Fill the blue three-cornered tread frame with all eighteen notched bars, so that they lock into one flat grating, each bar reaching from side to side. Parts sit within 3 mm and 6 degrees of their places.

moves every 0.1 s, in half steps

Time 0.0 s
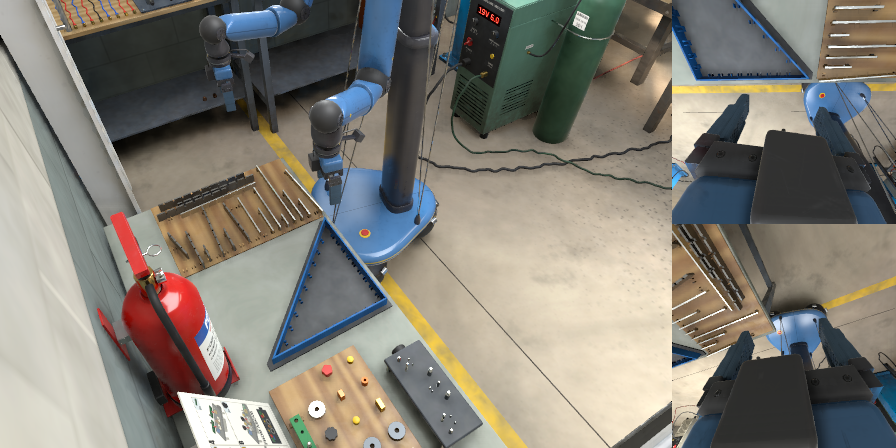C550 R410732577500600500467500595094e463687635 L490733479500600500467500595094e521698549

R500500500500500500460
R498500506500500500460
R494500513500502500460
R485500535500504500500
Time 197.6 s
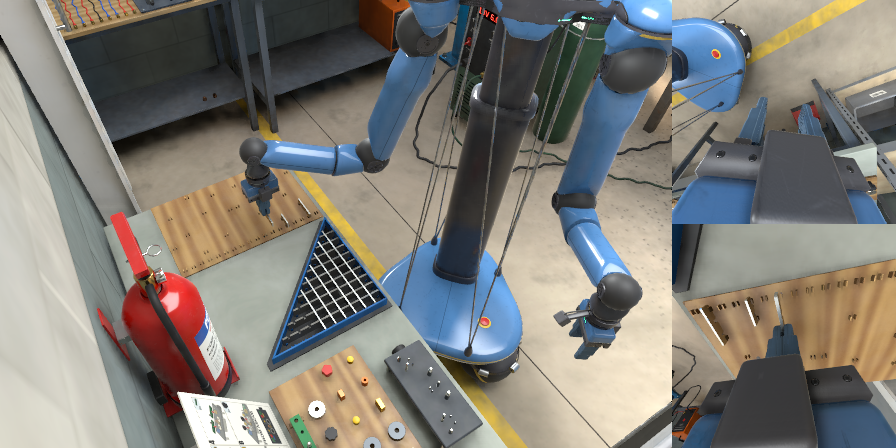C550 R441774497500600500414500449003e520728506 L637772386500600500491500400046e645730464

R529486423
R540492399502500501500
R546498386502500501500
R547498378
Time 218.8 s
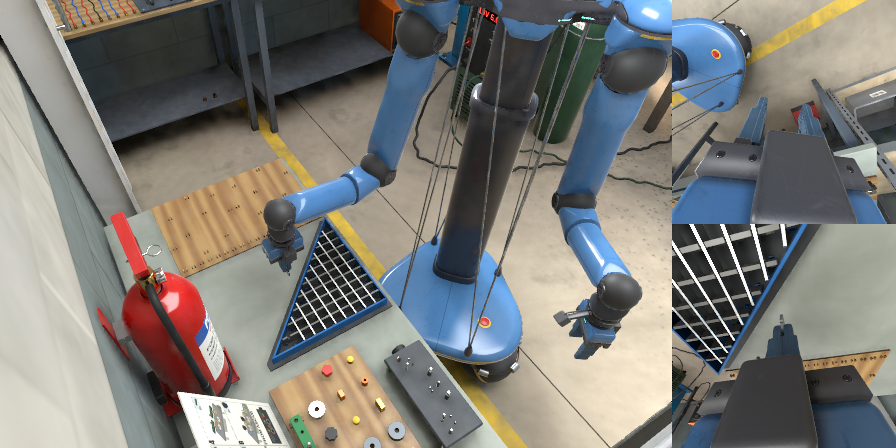C550 R461772442495599509414500449003e522726489 L637772386500600500491500400046e645730464

R514498377503500503500
R514500377503500503500
R511500378503500503500
R510498382
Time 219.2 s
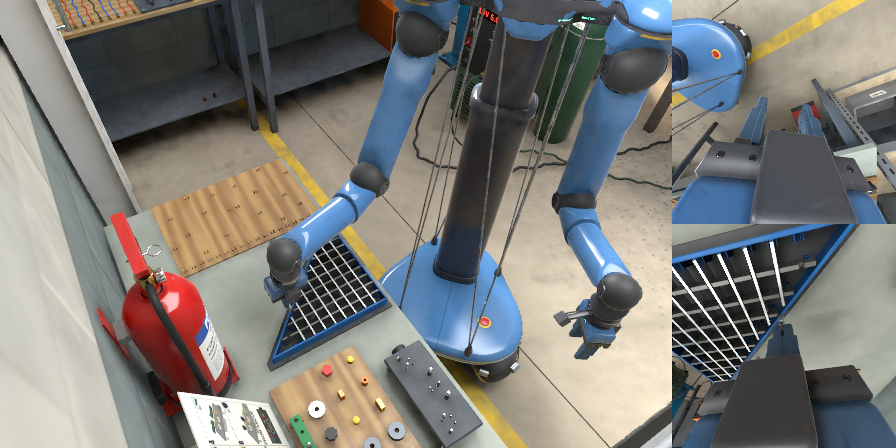C550 R464772414493599513414500449003e516718471 L637772386500600500491500400046e645730464

R509500400501500502500
R506502425
R502506457500500500500
R501510484500500500500
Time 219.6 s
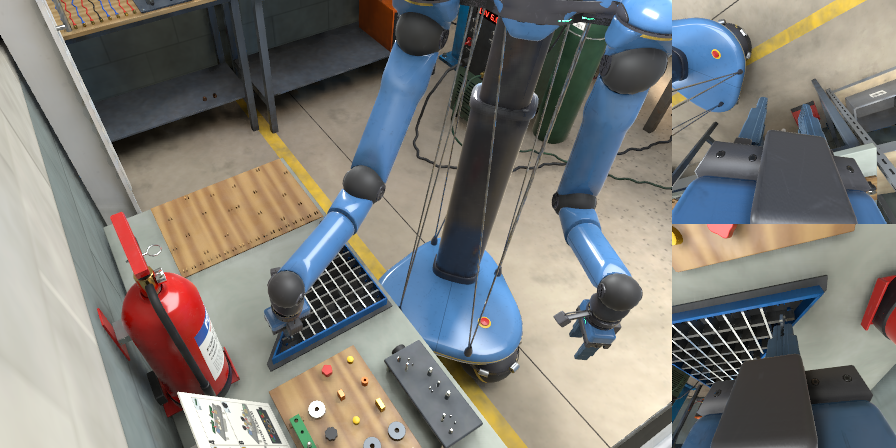C550 R465773397492599514414500449003e512707457 L637772386500600500491500400046e645730464

R501510498
R500504500
hold
hold
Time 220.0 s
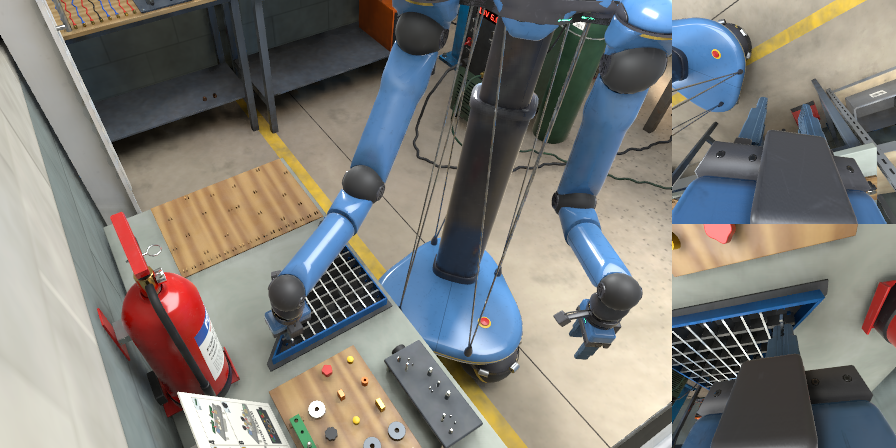C550 R466774397492599514414500449003e512707456 L637772386500600500491500400046e645730464

R499506502
R501512504
R501512502
R500510500502502501500
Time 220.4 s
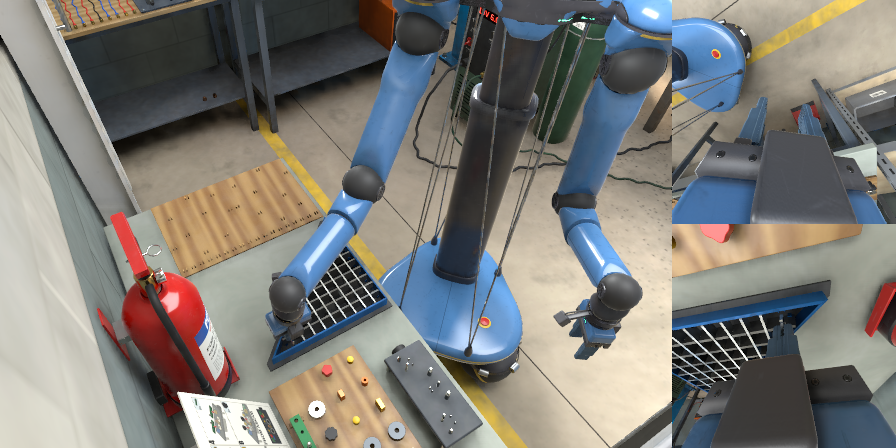C550 R466777397492599514414500449003e512707457 L637772386500600500491500400046e645730464

R503508497
R504504493498500499500
R503504497489500495500
R499506502480500490500
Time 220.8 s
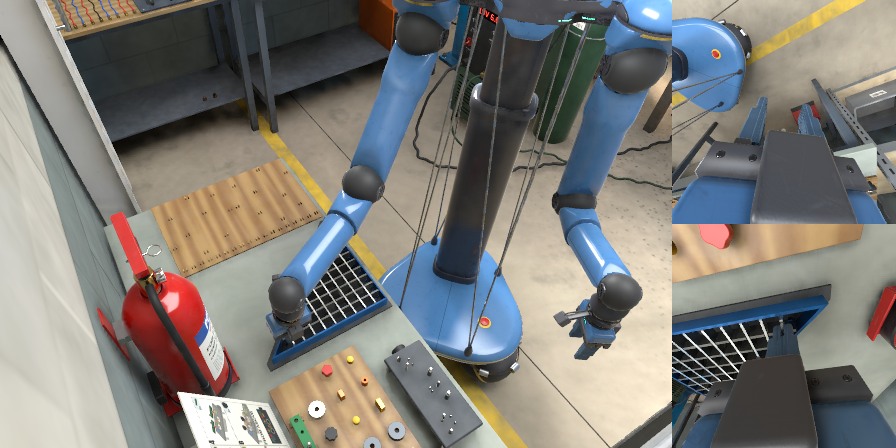C550 R466778397494599510414500450003e511707457 L637772386500600500491500400046e645730464

R497508503481500488500
R497510503488500492500
R497510503493500496500
R501510502
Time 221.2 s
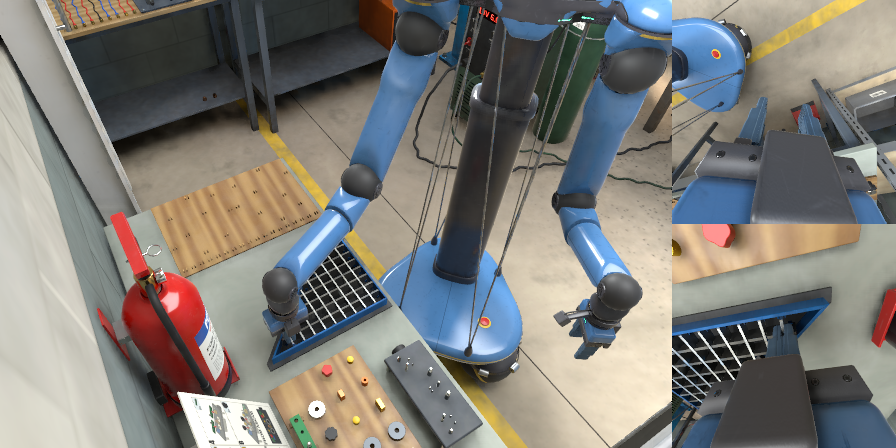C550 R466780397500600501414500449003e511710462 L637772386500600500491500400046e645730464

R499506502498500499500
R499504502
hold
hold
R499502502500500500515
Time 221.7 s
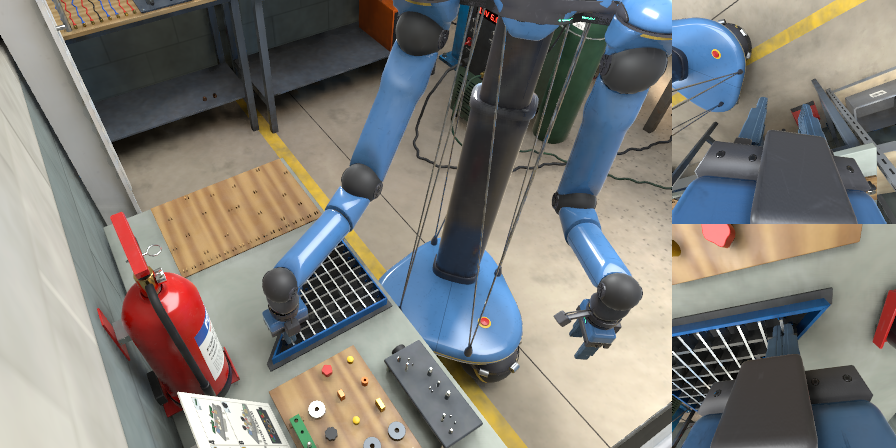C550 R466781397500600500414500449003e511710462 L637772386500600500491500400046e645730464

R499502502500500500510
hold
hold
hold
hold
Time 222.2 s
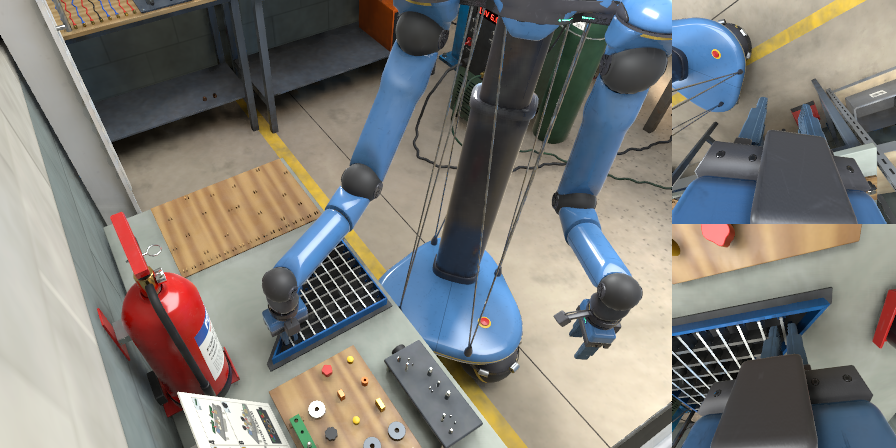C550 R466781397500600500414500449013e511711462 L637772386500600500491500400046e645730464

hold
hold
R500496500
R501486502
R505464504
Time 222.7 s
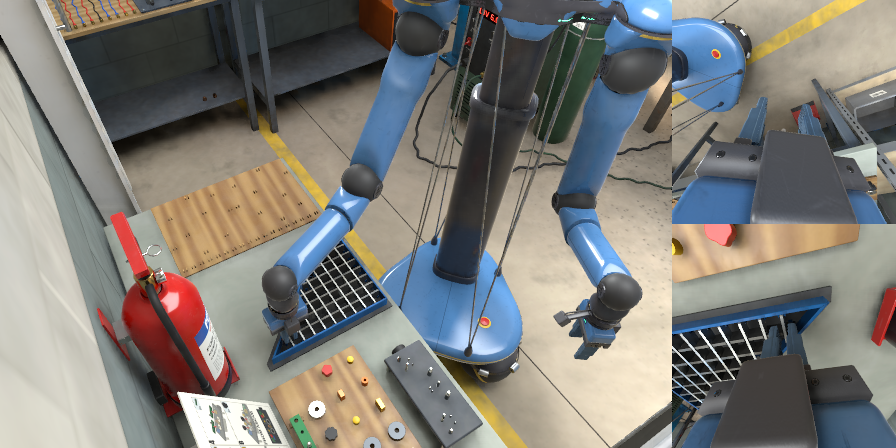C550 R466779398500600500414500449013e511711463 L637772386500600500491500400046e645730464

R513446506
R529442515498500501500
R545446526495500503500
R559456534495500503500
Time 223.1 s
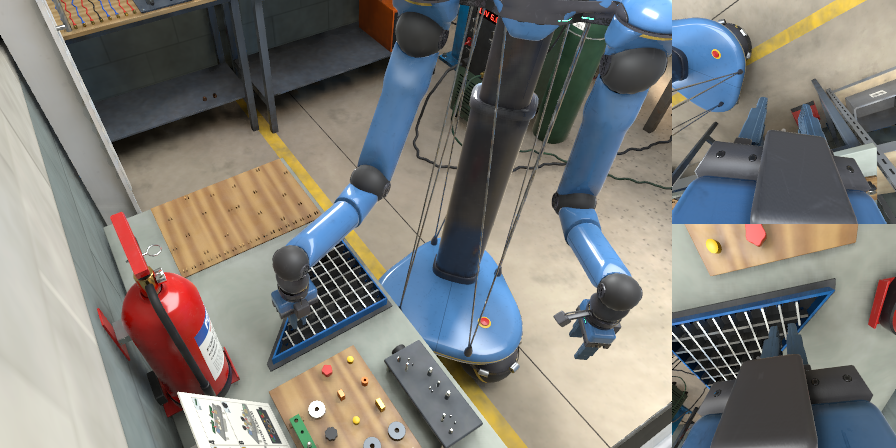C550 R473766402498600497414497450013e516716468 L637772386500600500491500400046e645730464

R566466536495500503500
R570472538495500503500
R568474537495500503500
R561478535495500503500
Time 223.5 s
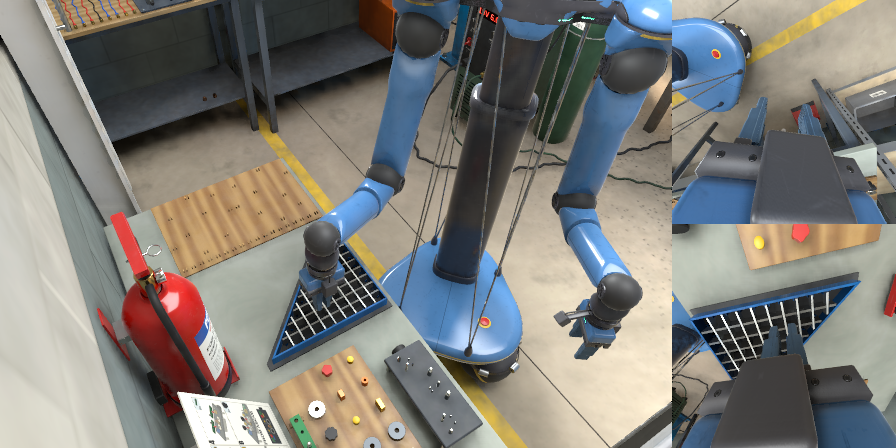C550 R488760410495600493414492450013e527724480 L637772386500600500491500400046e645730464

R550484529496498501500
R530492517
R512496508500500500500
hold
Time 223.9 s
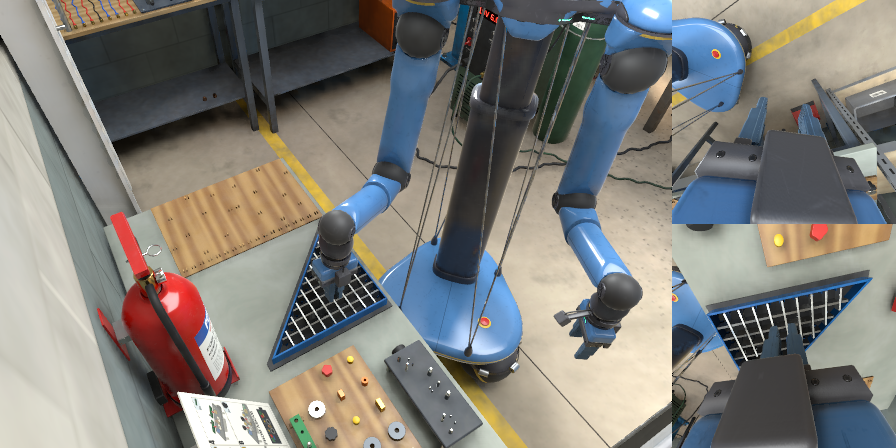C550 R493758413495599491414491450013e531727485 L637772386500600500491500400046e645730464

R500500500
hold
hold
hold
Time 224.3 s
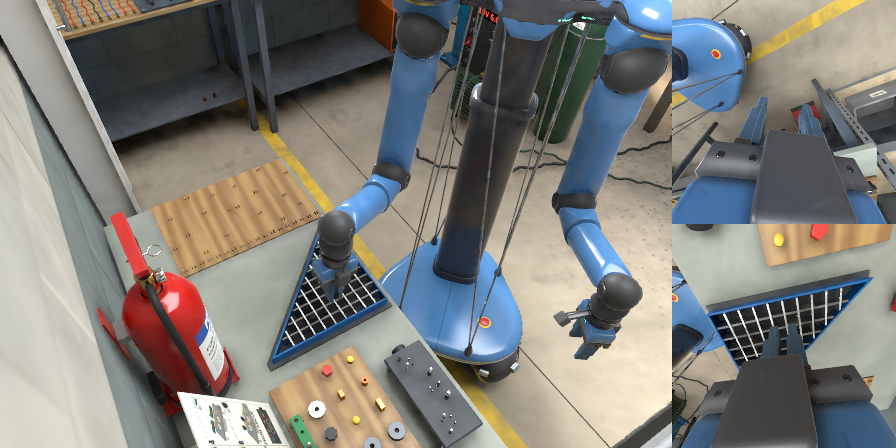C550 R493758413495599491414491450013e531727485 L637772386500600500491500400046e645730464

hold
hold
hold
hold
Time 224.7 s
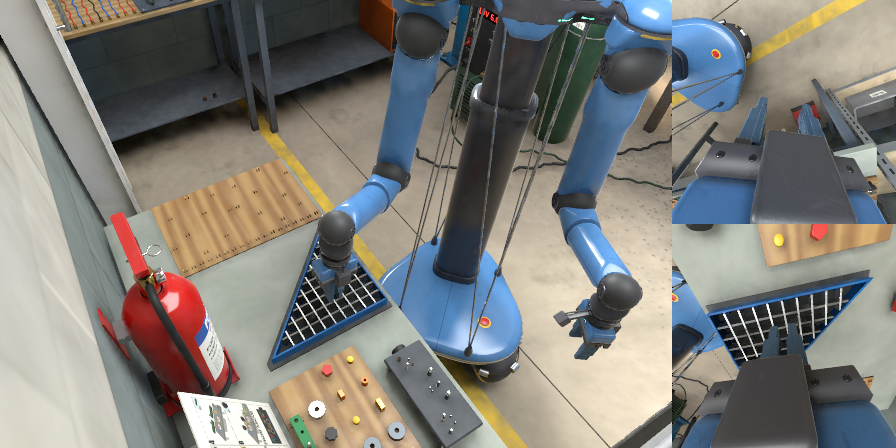C550 R493758413495599491414491450013e531727485 L637772386500600500491500400046e645730464

done
